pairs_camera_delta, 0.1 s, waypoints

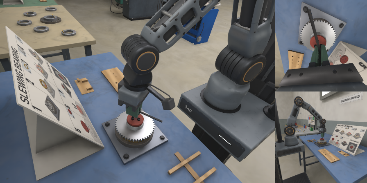R -13 58 501, -9 77 64, -45 54 -71, 5. Base. Camera 482, 8 -77 -63

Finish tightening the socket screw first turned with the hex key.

position x=+0 y=+2 z=+2 grip=-4 | base forward=+1 left=+0 turn_left=+0.0
